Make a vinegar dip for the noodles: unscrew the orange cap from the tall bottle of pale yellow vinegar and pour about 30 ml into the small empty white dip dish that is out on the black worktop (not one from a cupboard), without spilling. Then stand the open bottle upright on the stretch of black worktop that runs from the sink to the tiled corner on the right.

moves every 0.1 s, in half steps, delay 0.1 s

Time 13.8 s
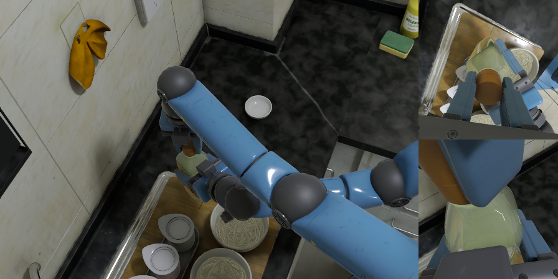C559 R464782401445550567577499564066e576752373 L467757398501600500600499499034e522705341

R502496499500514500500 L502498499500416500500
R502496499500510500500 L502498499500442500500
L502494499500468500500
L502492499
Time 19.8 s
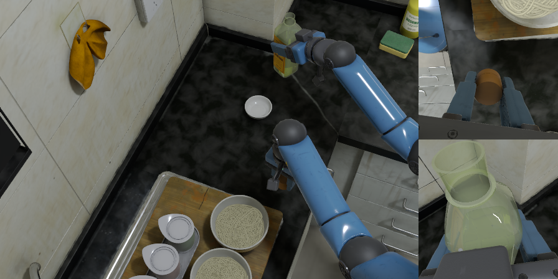C559 R526782500447550569579500561066e605772399 L524814404500600500419500558034e557755331

R501534497e500540500 L502538499e500542500
R501536497e500542500 L502538499e500542500
R502538499e502542499 L499540498e500542500
R502538499e500542500 L499542498e500542500
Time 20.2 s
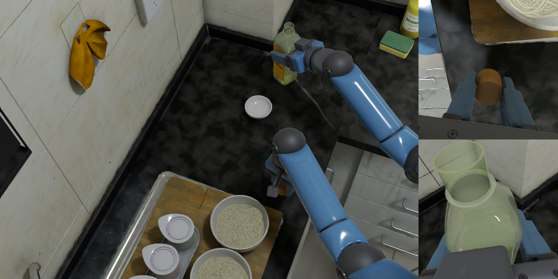C559 R526790500447550569579500561066e605781399 L524823404500600500419500558034e557764331

R501538497e500542500 L500542500e500542500
R501538497e500542500 L502540499e500542500
R501536497e500542500 L502536499e502542499
R502526499e499540503 L502528499e500542500
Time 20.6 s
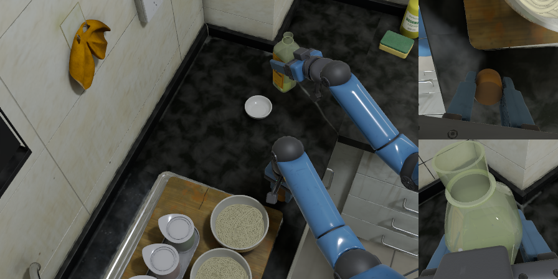C559 R526800500447550569579500561066e605790399 L524832404500600500419500558034e557774331

R502512499e499528503 L502516499e500530500
hold
hold
hold
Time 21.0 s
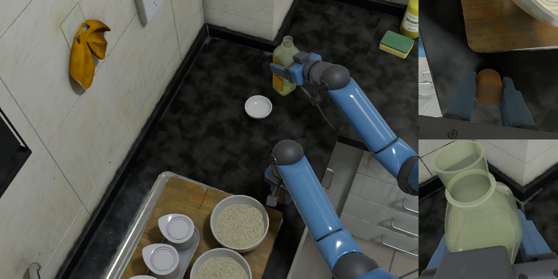C559 R526803500447550569579500561066e605796400 L524835404500600500419500558034e557780331

R501498497
L499500498
L499502498
L499506498
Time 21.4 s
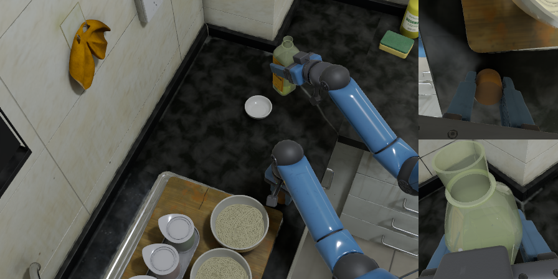C559 R526803500447550569579500561066e605796400 L524835404500600500419500558034e557780331

L502510499
L502510499
L502510499
L499510498
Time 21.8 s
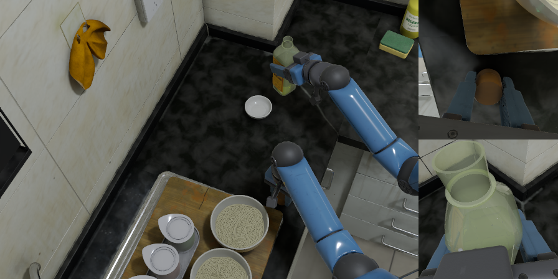C559 R526803500447550569579500561066e605796400 L524837404500600500419500558034e557780331

L500510500
L500510500
L502498499
hold
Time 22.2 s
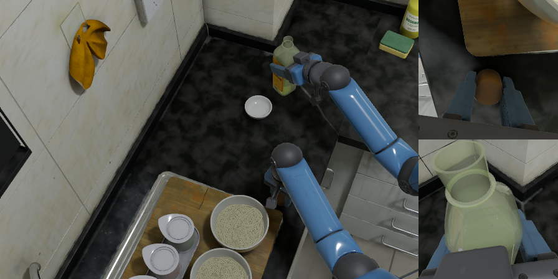C559 R526802499447550569579500561066e605796400 L524838404500600500419500558034e557779332

L500500500
hold
hold
hold
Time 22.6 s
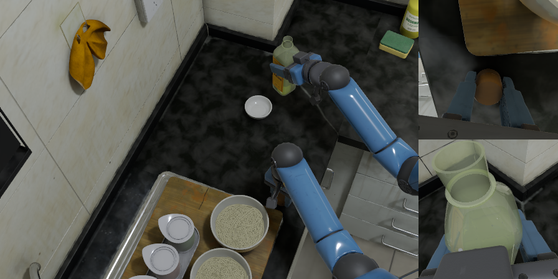C559 R526803500447550569579500561066e605796400 L524838404500600500419500558034e557780331

L500498500500500500521
hold
hold
hold
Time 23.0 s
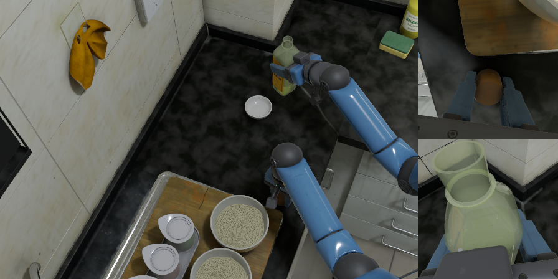C559 R526803500447550569579500561066e605796400 L524838404500600500419500558034e557780331

L501498497
hold
hold
hold
R502496499502500499500 L500496500
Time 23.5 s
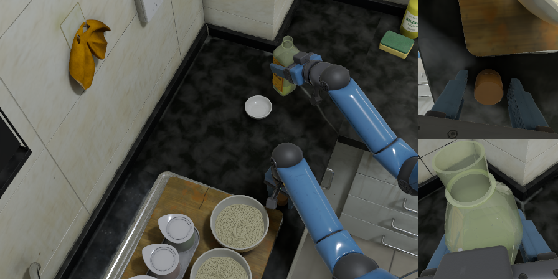C559 R526803500447550569579500561066e605796400 L524838404500600500419500558055e557780331

R501496497503500496500 L502488499
R501494497505500493500 L502478499
R502492499510500488500 L502468499
R502494499514498484500 L496454509503504501520
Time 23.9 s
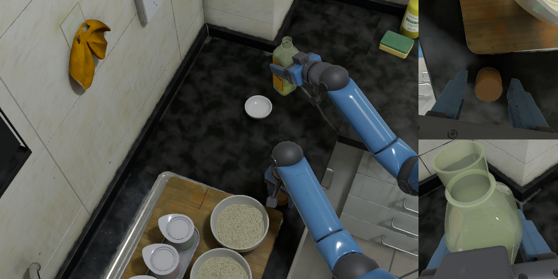C559 R526803500449550570579496561066e605796400 L524836404500600500419500558055e557780331

R502494499517500480500 L488436529507510505500
R504494498516500478500 L477430557513518509532
R502494499516500478500 L466436587519530515500
R502498499518500477500 L457444605524536521526
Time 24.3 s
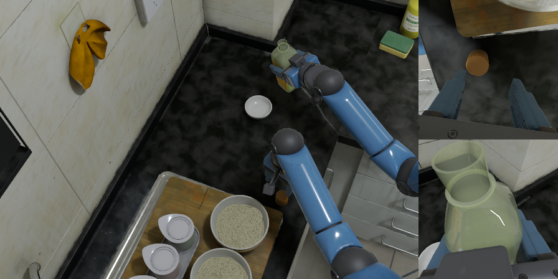C559 R526802500456549575577478560066e604796399 L521823411497600506423494564066e556776335

R502500499519500479500 L457450610526538525500
R502502499519500479500 L463452607524540526500
R502504499518500477500 L465452603524540528500
R502508499518500477500 L470454594522538529500
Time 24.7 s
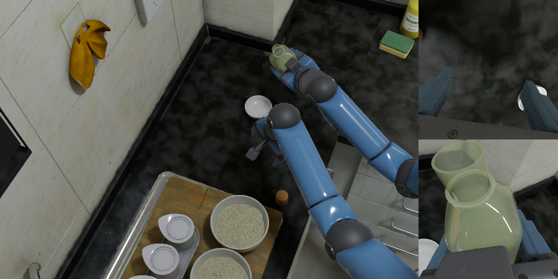C559 R526803500464545582571457555066e603796398 L512812434485595526447470580092e553764346

R502510499518500477500 L477458582521534528500
R502512499518500477500 L483466563516526523500
R502514499518500477500 L489478539510516515500
R503516496518500477500 L495486521506508508500
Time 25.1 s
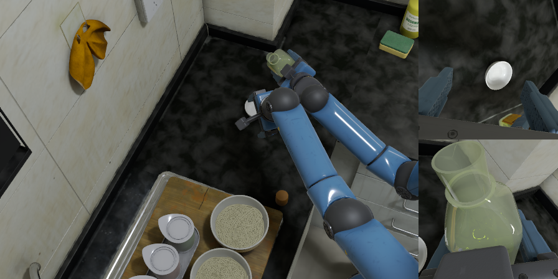C559 R527805500471539587562439548066e602796397 L506803452475587543476451584092e551754353

R501516497518500477500 L499494507505504504500
R501516497517500480500
R501514497516500483500 L502500499500500500500
R502512499512500485500
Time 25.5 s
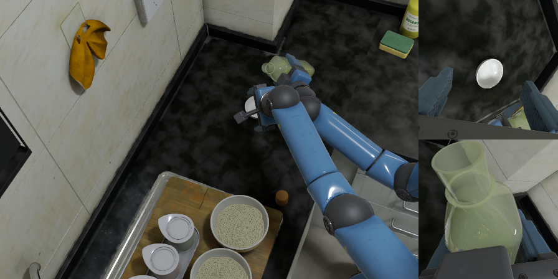C559 R527810500477532592551424539066e602796396 L506802455474584547481448583092e551753353

R502510499509500487500
R501506497506500490500
R501502497505500493500
R500500500
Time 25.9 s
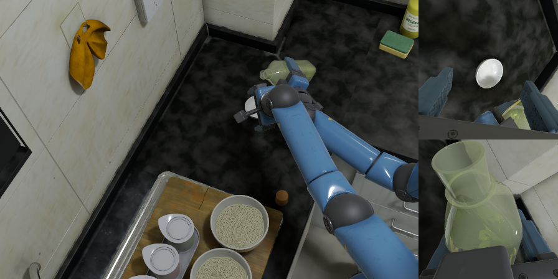C559 R527813500480528594543416534066e601796395 L506802455474584547481448583092e551752354

hold
R502496499502500499500
hold
R501496497
